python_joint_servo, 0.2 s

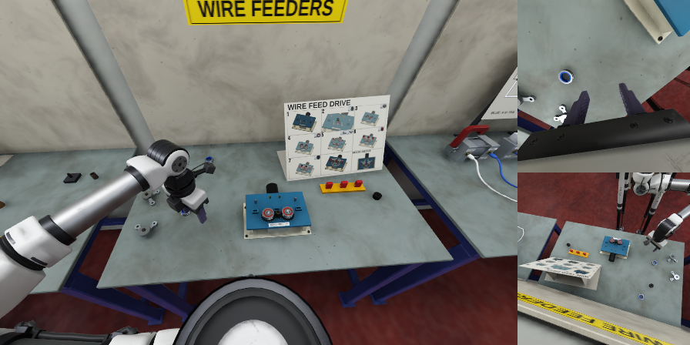R joints -92 95 87 130 84 88 -3, 570 163 102, 0 -1 -100, -58 -81 0, 54. Torso joints 614. Base. Head -4 47. Camera 250 -6 606, 68 -5 -73, -7 -100 0
arm.servo_j([-1.602, 1.664, 1.523, 2.265, 1.464, 1.543, -0.045])
arm.gripper.move(0.054)
torso.move(0.614)
base.move(0.000, 0.000, 0.000)
head.move(-0.068, 0.814)

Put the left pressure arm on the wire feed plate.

arm.servo_j([-1.693, 1.657, 1.553, 2.156, 1.489, 1.534, -0.016])
